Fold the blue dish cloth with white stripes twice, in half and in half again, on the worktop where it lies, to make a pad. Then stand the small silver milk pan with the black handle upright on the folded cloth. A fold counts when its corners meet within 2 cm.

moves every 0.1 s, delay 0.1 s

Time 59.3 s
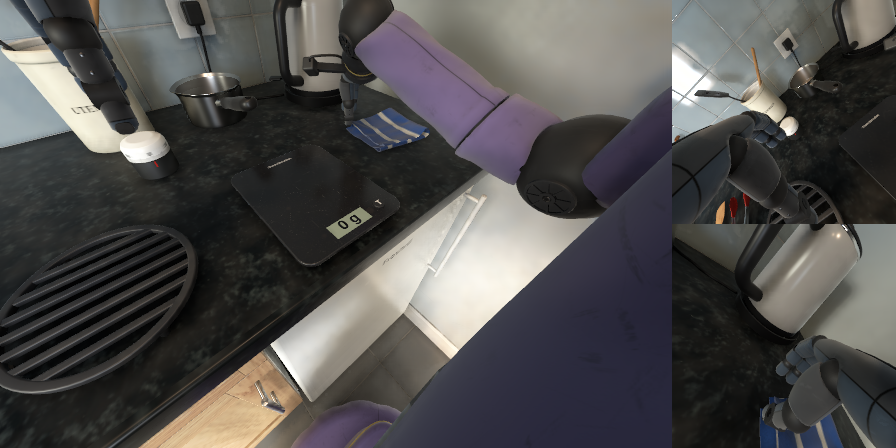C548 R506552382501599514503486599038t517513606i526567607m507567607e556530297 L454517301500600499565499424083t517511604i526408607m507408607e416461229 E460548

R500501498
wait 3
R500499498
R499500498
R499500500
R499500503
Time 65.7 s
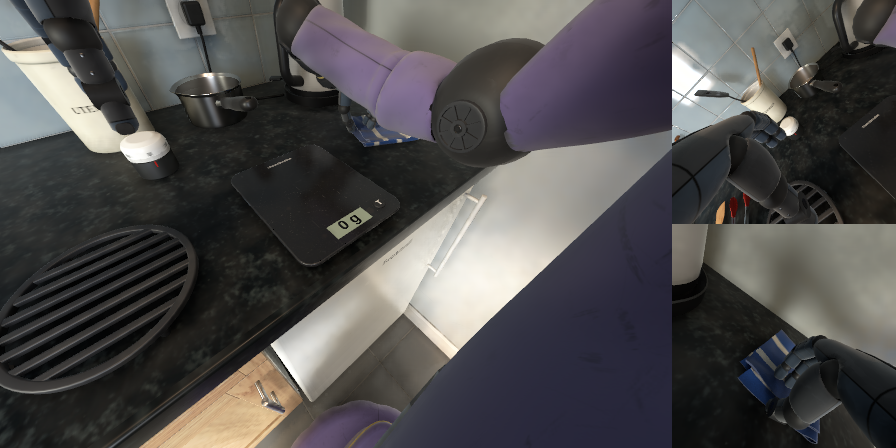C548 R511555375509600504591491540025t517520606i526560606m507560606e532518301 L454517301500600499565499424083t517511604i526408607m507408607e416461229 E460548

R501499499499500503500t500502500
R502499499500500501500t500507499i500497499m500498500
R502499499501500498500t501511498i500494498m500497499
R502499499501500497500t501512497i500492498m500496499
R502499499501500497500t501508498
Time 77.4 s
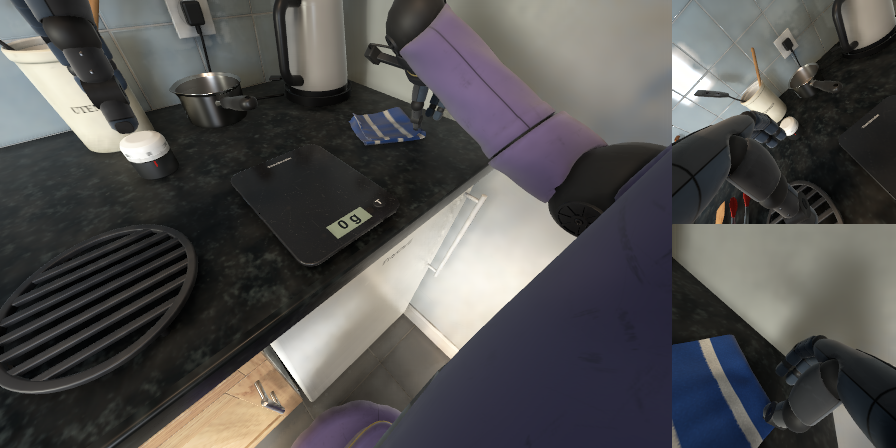C548 R544551373511599509576486564036t517515606i526566607m507566607e564534293 L454516301500600499565499424083t517511604i526408607m507408607e416461229 E460548

R504500499
hold
R501499499
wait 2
R501498499
R503498499
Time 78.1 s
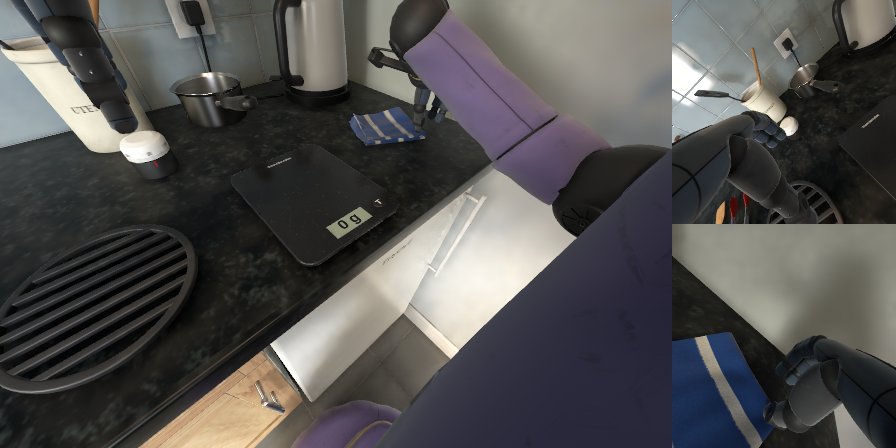C548 R546552373511599509576486564036t517515606i526566607m507566607e565534292 L454516301500600499565499424083t517511604i526408607m507408607e416461229 E460548

R503498499
R503498499
hold
hold
hold
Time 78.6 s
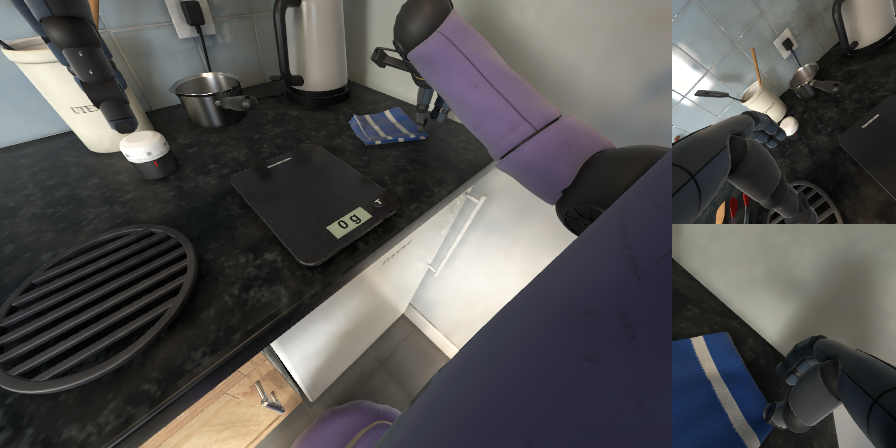C548 R547552373511599509576486564036t517515606i526566607m507566607e565534292 L454516301500600499565499424083t517511604i526408607m507408607e416461229 E460548

R497486498 L492499490
R492475498500499501500t500498500i500502500m500502500 L484498481
R482472496501498503500e491494509 L479497476
R472475494502496505500t500496500i500504500m500504500e487495507 L479498476
R462477493503495507500t500497500e480496504 L480498477
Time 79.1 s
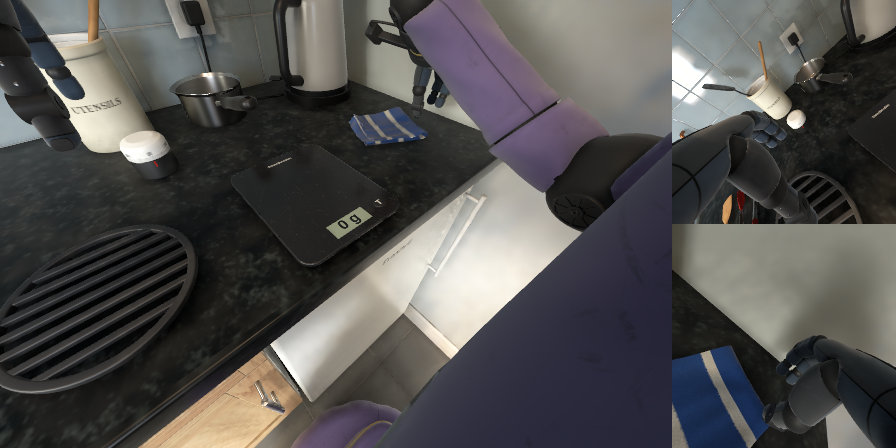C548 R542543373507599510575487566039t517513606i526567607m507567607e563533295 L447516293500600499565499424083t517511604i526408607m507408607e411460223 E460548

R455479493504494509500t500496500i500504500m500504500e475496502 L481498478
R451480493505493509500 L480498478
R451480492505493509500t500496500i500504500m500504500 L480498477
R452480492504493509500 L481498477
R451480493504494509500t500496500i500504500m500504500 L481498477
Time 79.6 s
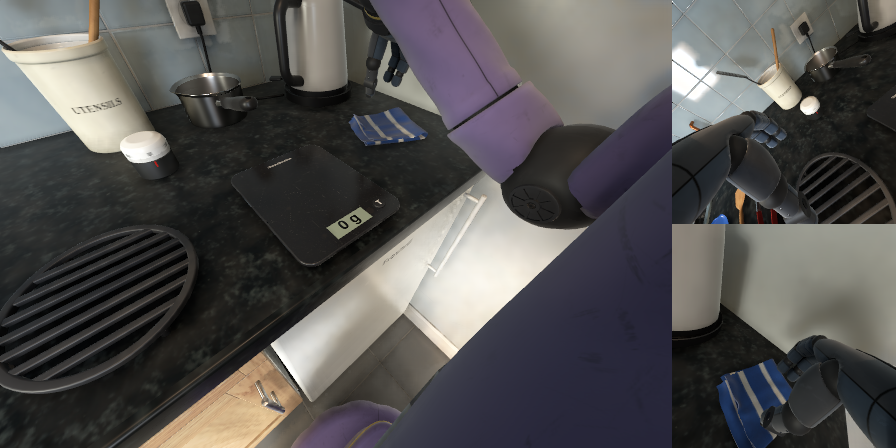C548 R517533370490598518568493573049t517508606i526573606m507573606e551531295 L437516282500600499565499424083t517511604i526408607m507408607e401459210 E460548

R451483493505495509500 L482498479
R450487492505497509500t500497500 L484498481
R450493491506501509500i500501500m500501500e472492494 L491498488
R449497490507504509500t500498500i500501500m500501500
R449500490507506509500i500501500m500501500e473489494
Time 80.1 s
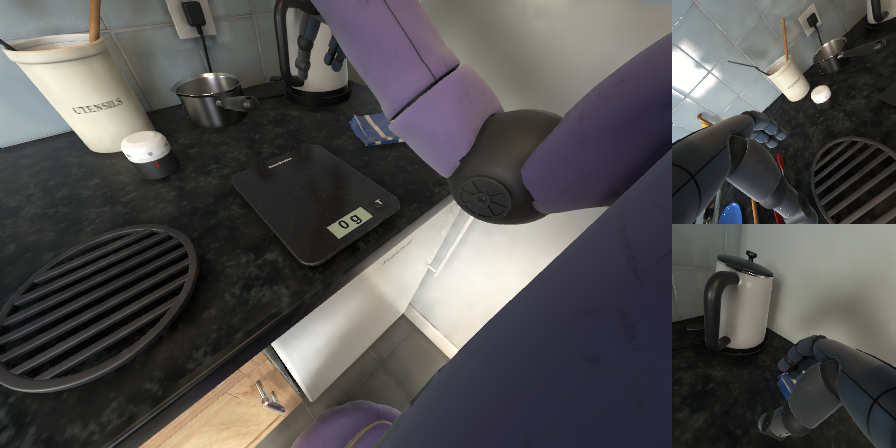C548 R489527366474593526566497575056t517504606i526576606m507576606e536527293 L429515273500600499565499424083t517511604i526408607m507408607e396459198 E460548

R448501490506507509500i500502500m500502500e478485503
R449502490506506508500t500499500e481481510
R451502491506506508500e481479511
R460501492506505507500e482479509
R470500493504504506500e486481507
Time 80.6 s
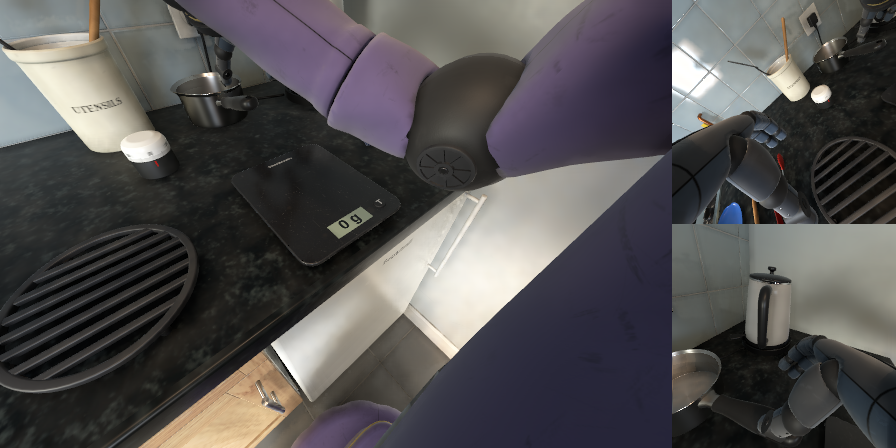C548 R461528361465585540574499567059t517503606i526578606m507578606e524519294 L429515273500600499565499424083t517511604i526408607m507408607e396459198 E460548

R484499496e491488505 L501499499
Re496495502
R501499499500500500500
R502498499
hold
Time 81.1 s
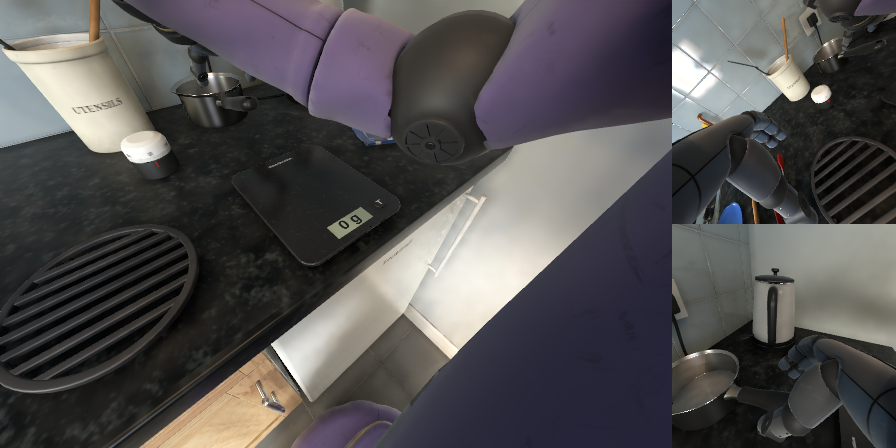C548 R455528360463582543576500565059t517503606i526578606m507578606e520514296 L429515273500600499565499424083t517511604i526408607m507408607e396459198 E460548

hold
R502499500 L501498499
R503499501 L501497499
hold
hold
hold
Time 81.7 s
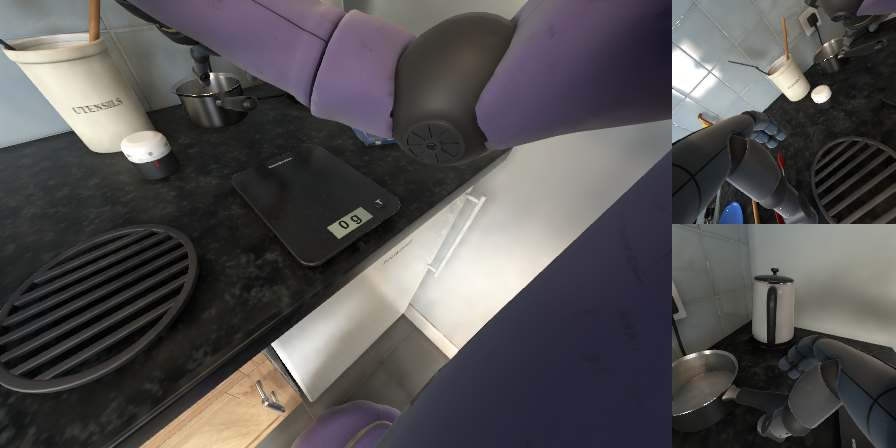C548 R455528361463582543576500565059t517503606i526578606m507578606e521514296 L429515273500600499565499424083t517511604i526408607m507408607e396459198 E460548

R497507504e498494504
R493515509e496490507
R492517513e494487506
R492517513500499501500e492487505
R491516512e491484504
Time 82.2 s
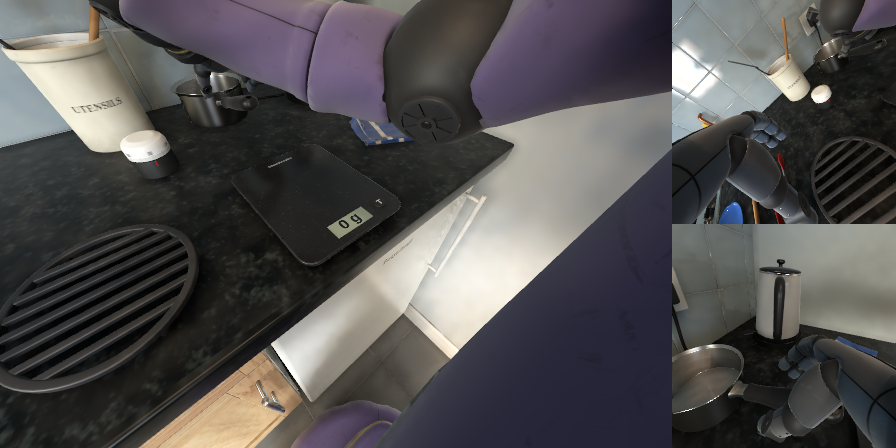C548 R453534364463582543576500565059t517503606i526578606m507578606e519511298 L429515273500600499565499424083t517511604i526408607m507408607e396459198 E460548

R492517511501499500500e488481504
R492516511e485478502
R494514510e483478499
R498507505e488485498
hold
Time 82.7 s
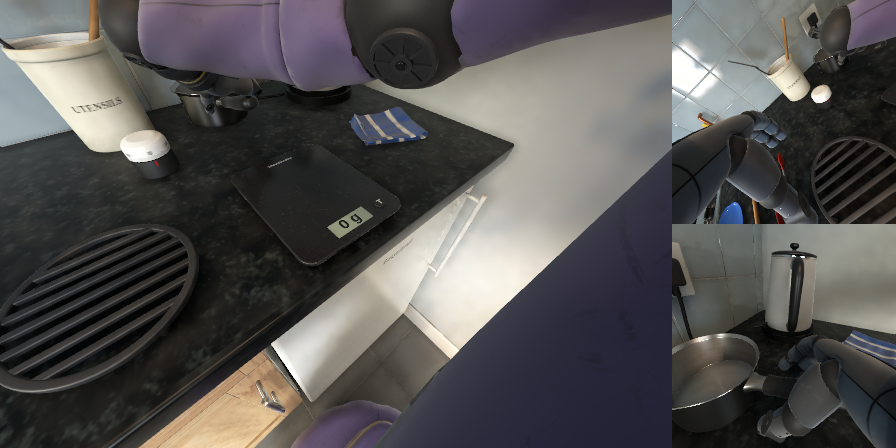C548 R448544371463582544576500565059t517503606i526578606m507578606e513501299 L429515273500600499565499424083t517511604i526408607m507408607e396459198 E460548

R502498499
Rt500505500i500495500m500495500
R502498499t500509500
Ri500495500m500495500
Rt500503500i500495500m500495500
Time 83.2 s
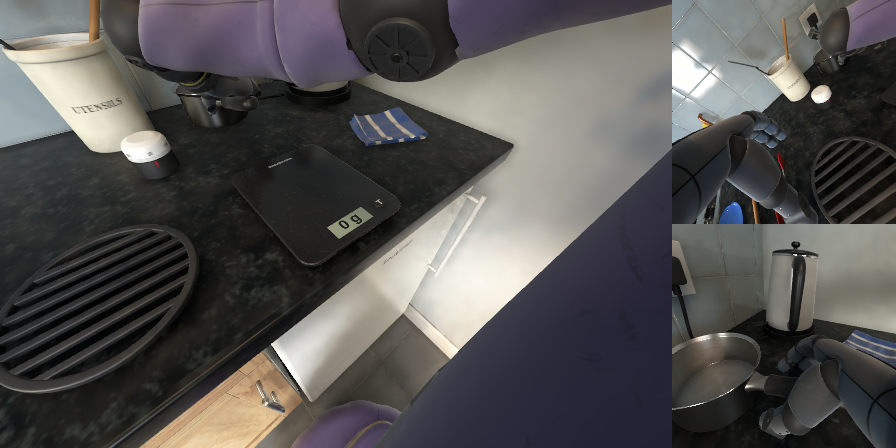C548 R447544371462582544575500566050t517508606i526574607m507574607e512500299 L429515273500600499565499424083t517511604i526408607m507408607e396459198 E460548

Rt500503500i500495500m500495500
Rt500506499i500495499m500497499
Rt500502500i500498500m500498500
Rt501508499i500493499m500496500
Rt500503500i500496500m500496500
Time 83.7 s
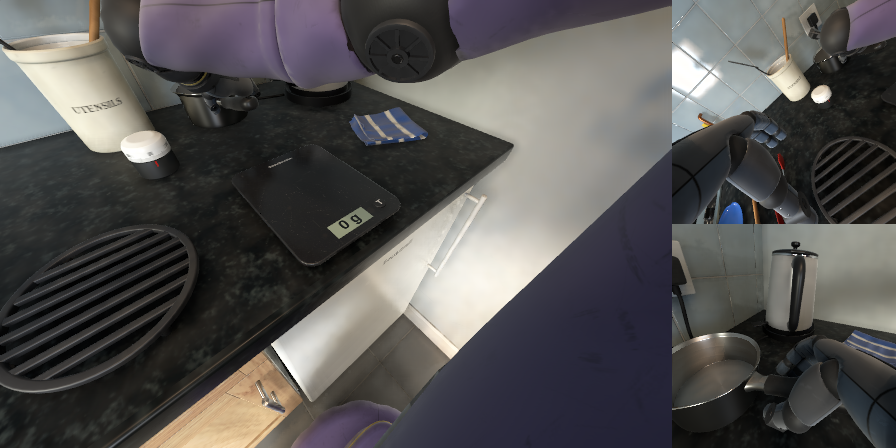C548 R448544371462582544575500566039t517514605i526568606m507568606e512500299 L429515273500600499565499424083t517511604i526408607m507408607e396459198 E460548

Rt500504500i500493500m500493500
Rt500503500i500496500m500496500
Ri500496500m500496500
Rt500503500i500501500m500496500
Rt500499500i500499500m500500501
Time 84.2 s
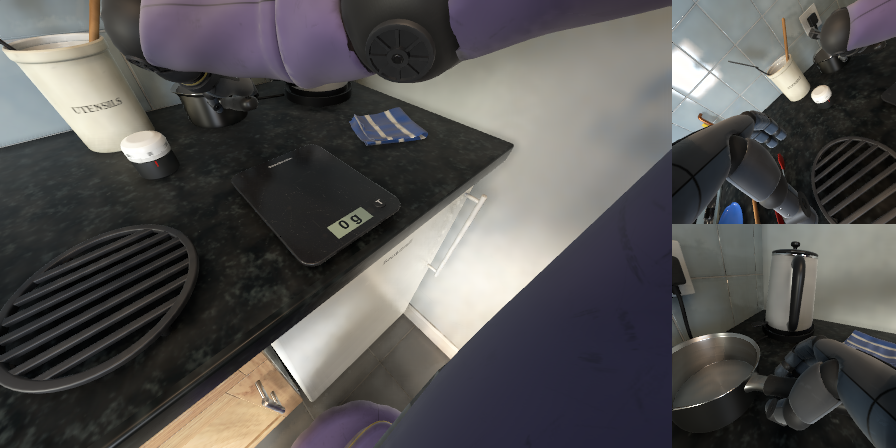C548 R448544371462582544576500566026t517520605i526561606m507561606e512500299 L429515273500600499565499424083t517511604i526408607m507408607e396459198 E460548

Rt500509498i500493498m500497499
Rt502520494i500485495m500492498
Rt503528489i500480491m500489496
Rt502519493i500486494m500494498
Rt502524491i500482493m500491497
Rt503526490i500480492m500489497
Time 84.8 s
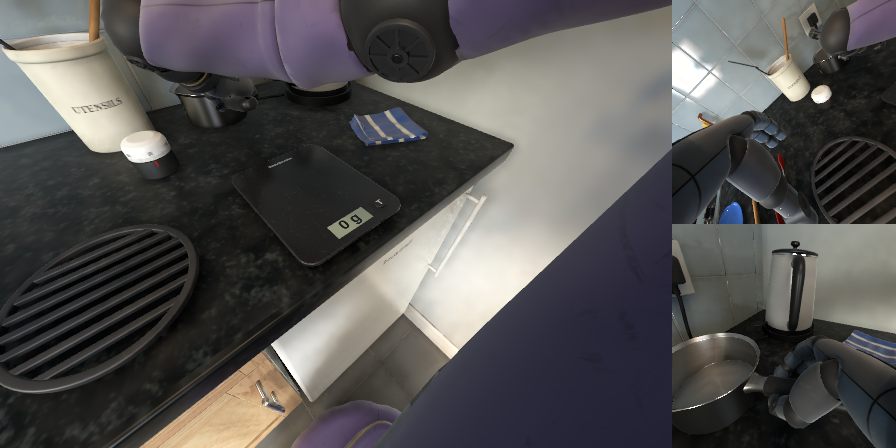C548 R448544371462582544576500565017t517525604i526558606m507558606e512500299 L429515273500600499565499424083t517511604i526408607m507408607e396459198 E460548

Rt503527489i500478491m500488497
hold
Rt504527488
hold
hold
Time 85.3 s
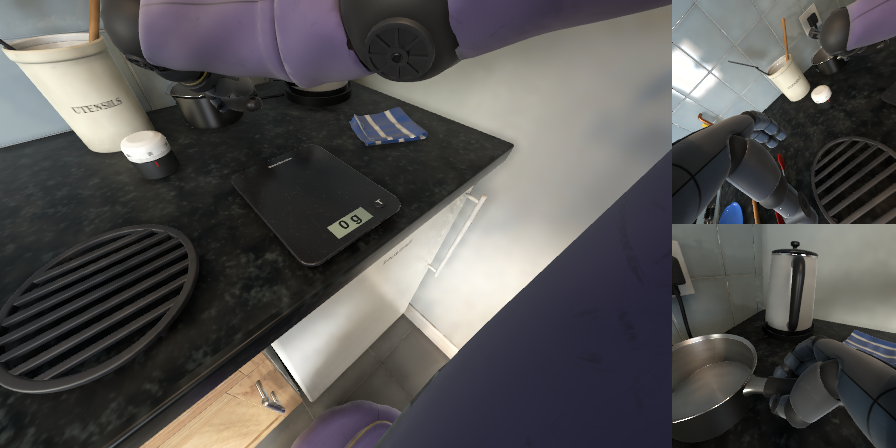C548 R448544371462582544576500565016t515526604i526557606m507557606e512500299 L429515273500600499565499424083t517511604i526408607m507408607e396459198 E460548

hold
R506486494
R510473489500500500500e520511513
R515470481500501500500t507528488i500479490m500489496e524513514
R520471473501503501500
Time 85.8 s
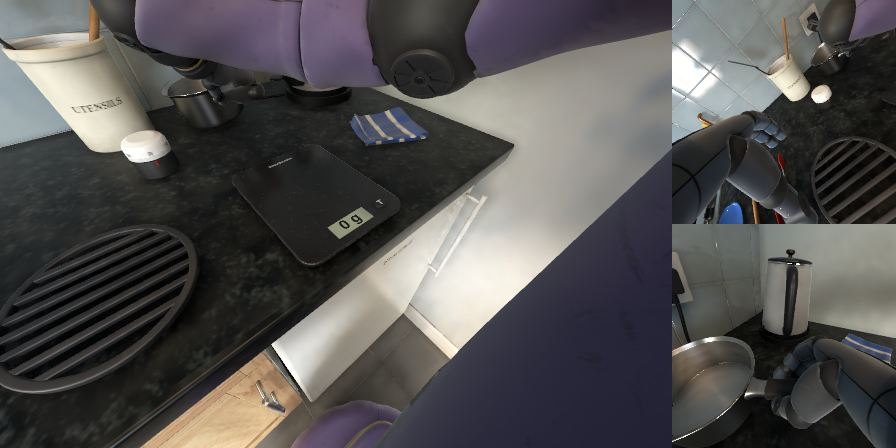C548 R450537368463582543576500565015t512526604i526556606m507556606e517503302 L429515273500600499565499424083t517511604i526408607m507408607e396459198 E460548

R523478466501504501500
R525483463502505501500t510529487i500481490m500491496
R524489467502506501500
R522491476501505501500
R519492482501504501500t511529487
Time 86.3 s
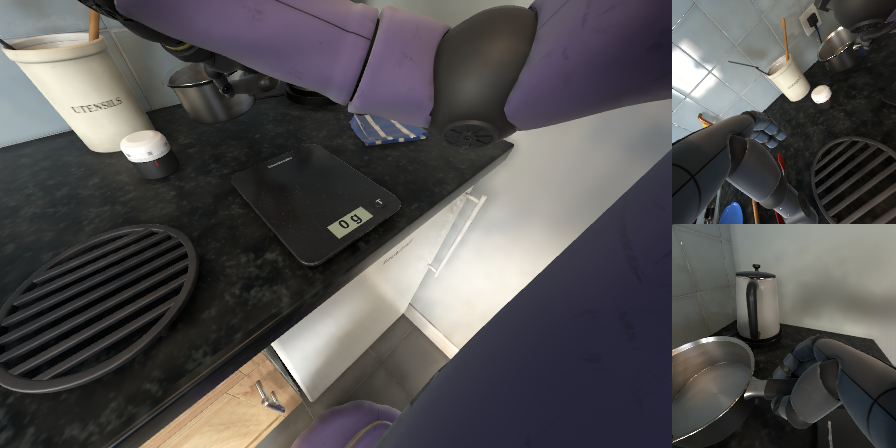C548 R462530351466582547581500559015t512526604i526556606m507556606e528514303 L429515273500600499565499424083t517511604i526408607m507408607e396459198 E460548

R520492484502504502500e503523476
R530493490502506501500e504533463
R542496497501507501500e510530467
R547497505502508501500t512529487e517522480
R547497509502507501500e520516489
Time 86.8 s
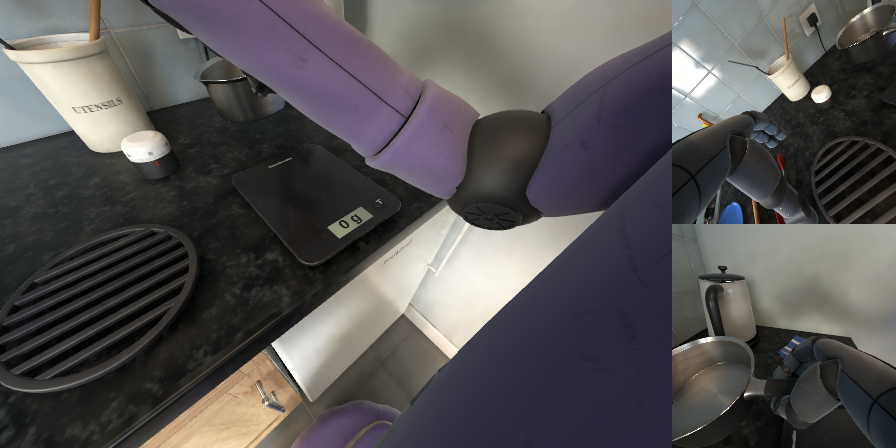C548 R478528347470581550586501551015t513525604i526556606m507556606e534526292 L429515273500600499565499424083t517511604i526408607m507408607e396459198 E460548

R546498510502507500500e522513494
R545498509502506500500e524511496
R546499507502504501500e529510498
R546499504e534510498
R547500501t512530486e537510494
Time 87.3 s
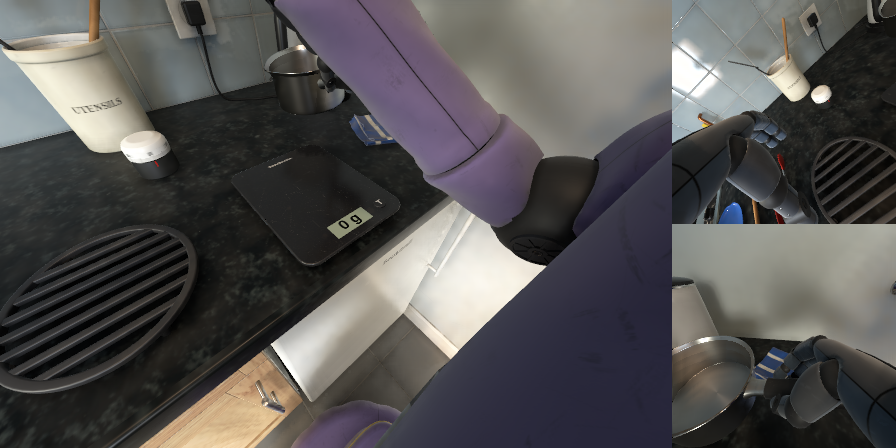C548 R503528352474580554590500543015t514525605i526556606m507556606e547534288 L429515273500600499565499424083t517511604i526408607m507408607e396459198 E460548

R546501499501498501500e532512483
R546501498501496500500e530513476
R547501497502496500500e528512474
R547501497502497501500e529509474
R546501497502497501500e533505478
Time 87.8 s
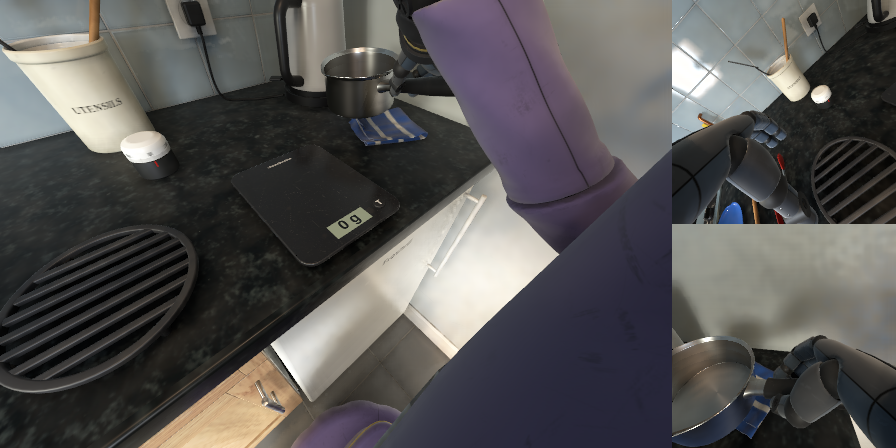C548 R528530352471580553588500548015t514525605i526556606m507556606e564540279 L429515273500600499565499424083t517511604i526408607m507408607e395459198 E460548

R540500498502497500500t513530486
R532500498502498500500
R518499498
R506498498501500501500
hold
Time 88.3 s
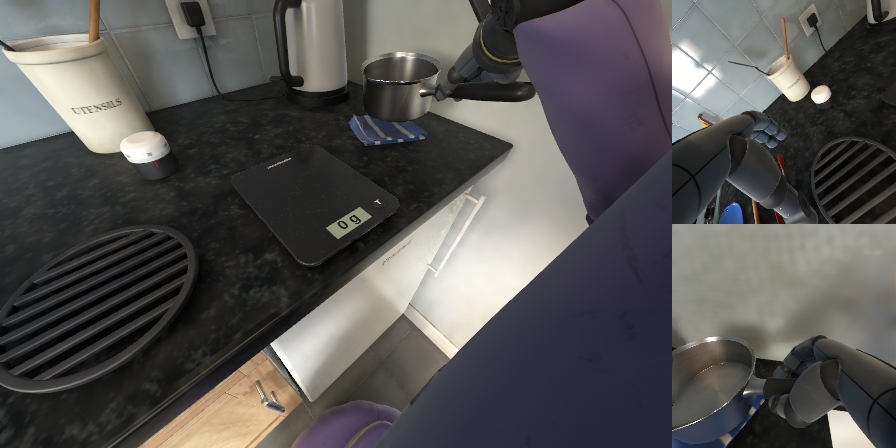C549 R545535350469579553586500551016t516525605i526556606m507556606e579545269 L430519273500600499564499423083t517511604i526408607m507408607e396463198 E460548

hold
hold
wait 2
R499498498
hold
hold
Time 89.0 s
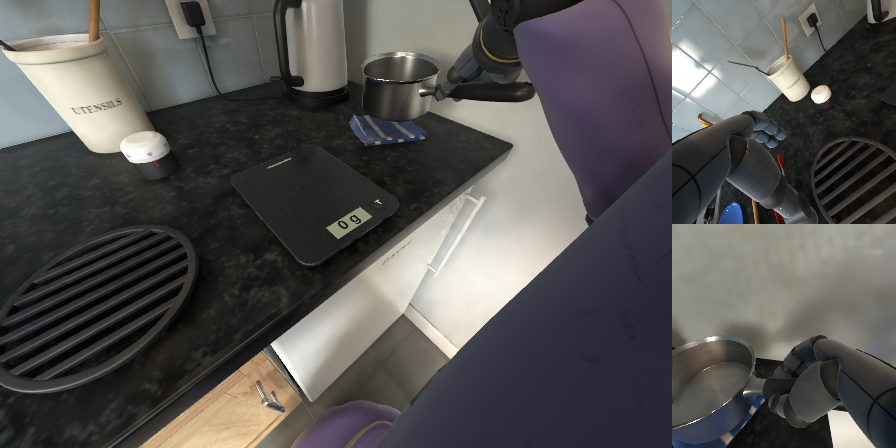C549 R544535350469579553586500550016t516525605i526556606m507556606e579545269 L430519273500600499564499423083t517511604i526408607m507408607e396463198 E460548

hold
R503504501500500503500
R506510504498500505500
R506513504498500504500
R504511502499500503500
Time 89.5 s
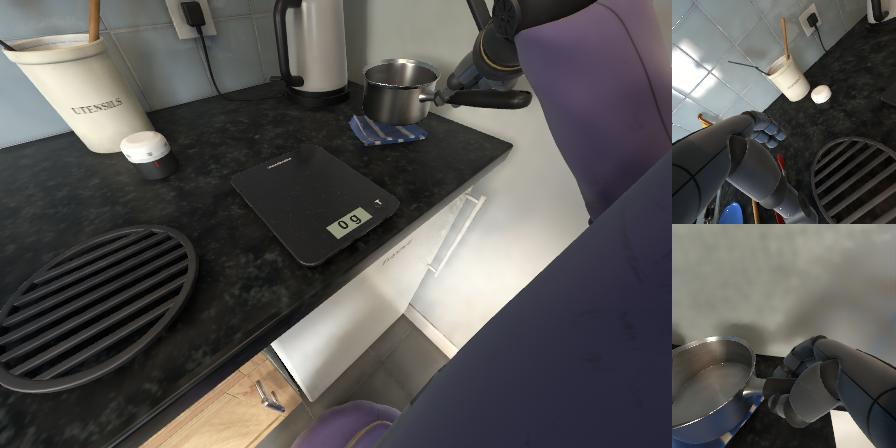C549 R546538352466579551586505550016t516525605i526556606m507556606e580545268 L430519273500600499564499423083t517511604i526408607m507408607e396463198 E460548

R502508500499500502500
R501505500500500502500
R500505499
R500504498
R501501498
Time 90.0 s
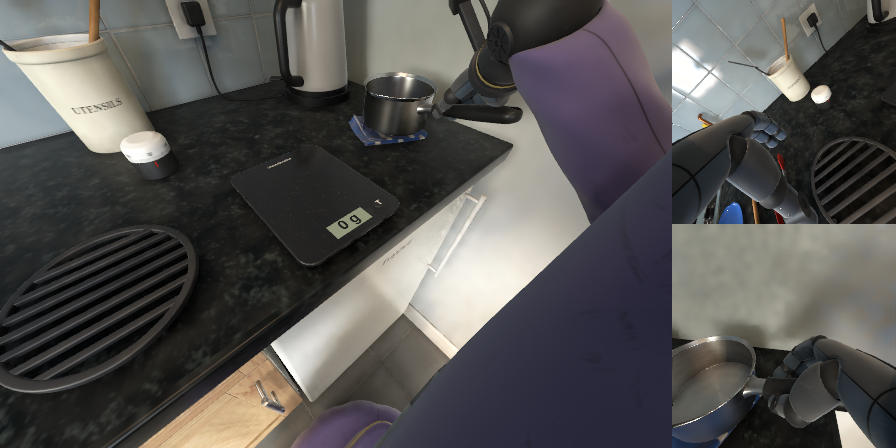C549 R546543352464579549586508550016t516525605i526556606m507556606e580546265 L430519273500600499564499423083t517511604i526408607m507408607e396463198 E460548

hold
hold
hold
R501498500501498500500
R501499500501497500500e507498503
R502500500501497500500
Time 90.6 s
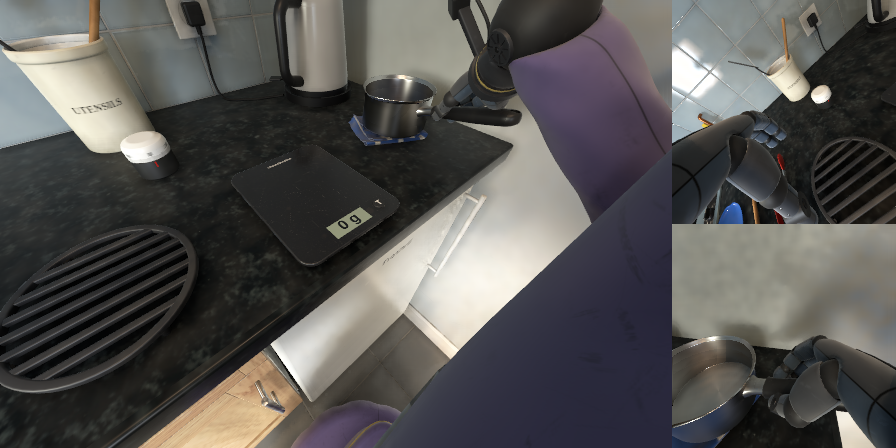C549 R546544353464580549585507552016t516525605i526556606m507556606e581546265 L430519273500600499564499423083t517511604i526408607m507408607e396463198 E460548

R502500499501497501500
hold
R501498498
hold
hold
R501499499t512530485m500490496
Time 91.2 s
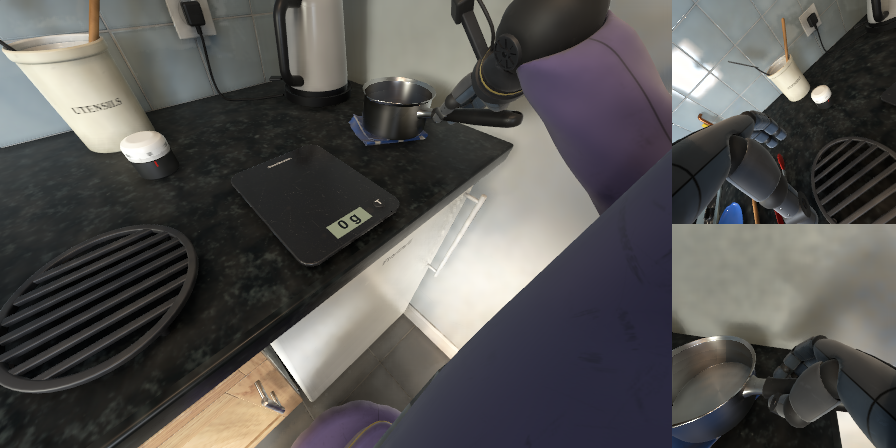C549 R547545353462580547584507554016t517525605i526556606m507556606e584545264 L430519273500600499564499423083t517511604i526408607m507408607e396463198 E460548

R502500499
R502501499500501500500
R501500499
hold
R500499498
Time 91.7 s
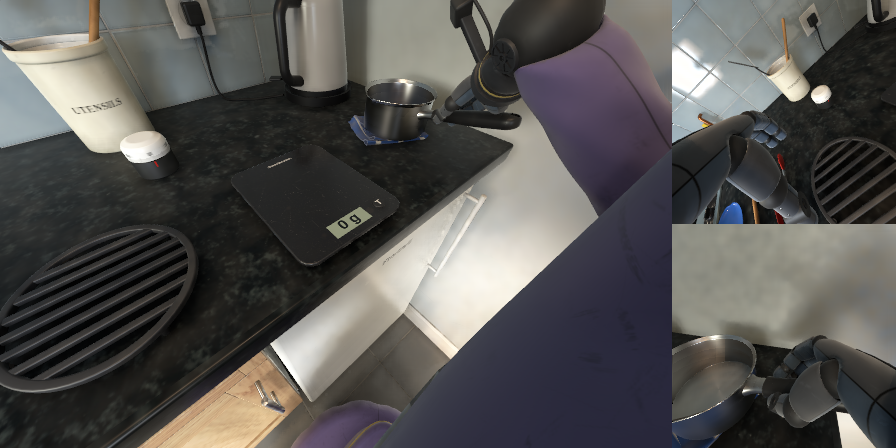C549 R547546353463580547584507554016t518525605i526557606m507557606e584545264 L430519273500600499564499423083t517511604i526408607m507408607e396463198 E460548

hold
hold
hold
R499498498501499501500
R498497498
R498497497t509529486i500479490
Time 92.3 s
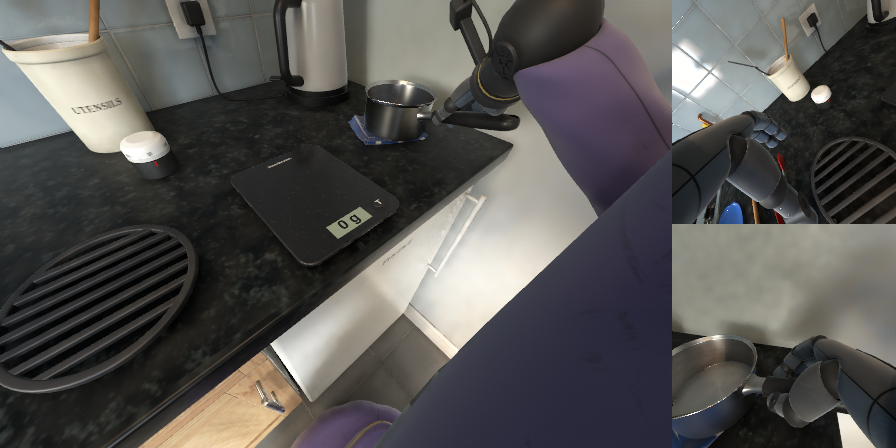C549 R547546353462580547584507554016t519525605i526557606m507557606e584545264 L430519273500600499564499423083t517511604i526408607m507408607e396463198 E460548

R498498497
R499498497
hold
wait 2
R500499499
R500500499500500500500t507522491i500484493m500492497
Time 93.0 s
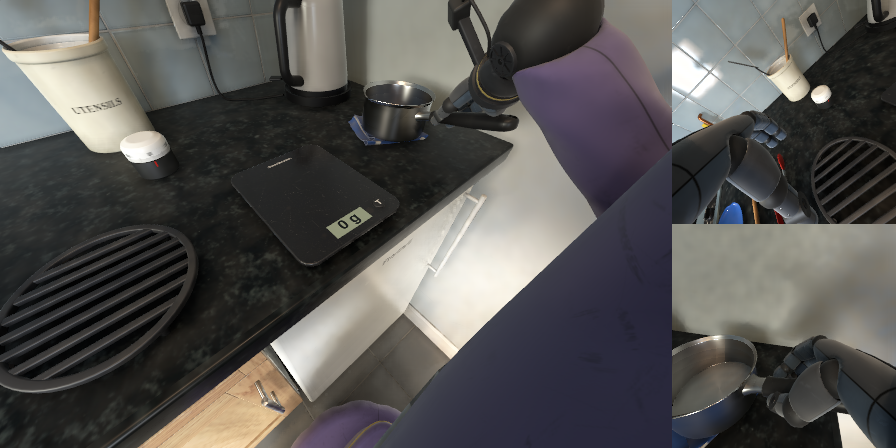C549 R546546352462580547584507554016t519525605i526557606m507557606e583545263 L430519273500600499564499423083t517511604i526408607m507408607e396463198 E460548

Rt503508498i500494498m500497499
Rt500499500i500501500m500501500
R501499499t501497500i500503500m500503500
Ri500503500m500501500
hold
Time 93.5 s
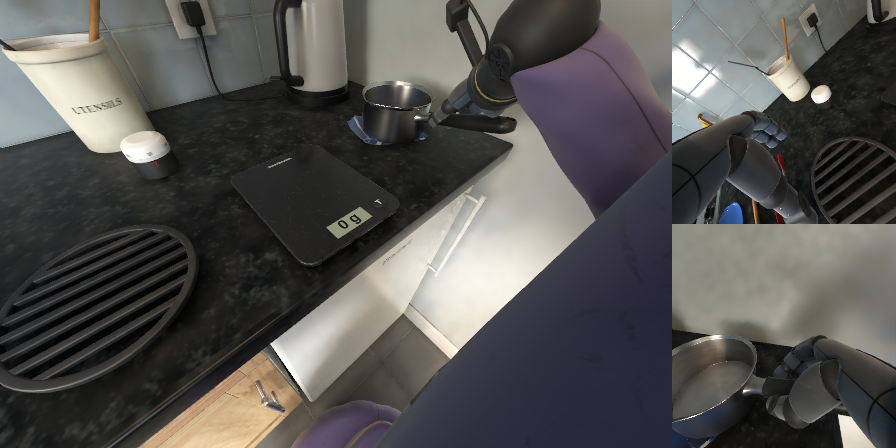C549 R546546352463580547584507554021t518522605i526559606m507559606e583546263 L430519273500600499564499423083t517511604i526408607m507408607e396463198 E460548

Rt500493500i500506500m500505500
Rt499489500i500509500m500509500
Rt499491500
Rt499495500i500505500m500505500
hold
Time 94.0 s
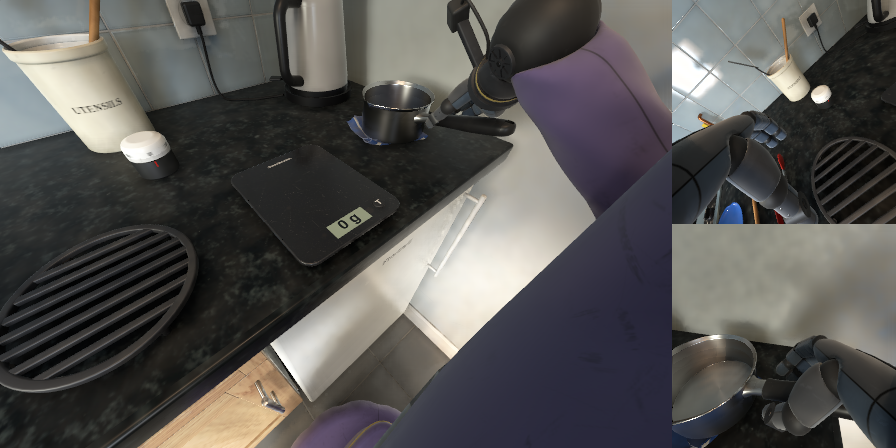C549 R546547352462580547584507554038t518513605i526567606m507567606e583546263 L430519273500600499564499423083t517511604i526408607m507408607e396463198 E460548

hold
Rt499495500i500505500m500505500
Rt499492500i500508500m500508500
hold
hold
hold
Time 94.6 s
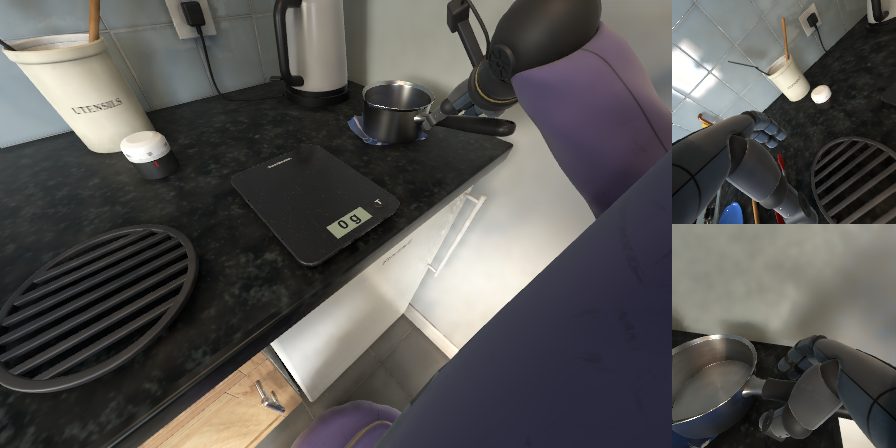C549 R546547352462580547584507554055t516505605i526576606m507576606e583546263 L430519273500600499564499423083t517511604i526408607m507408607e396463198 E460548

hold
R500497499
R500488499
R500479499
R500474499498500498500
R499473500496500495500e493495528
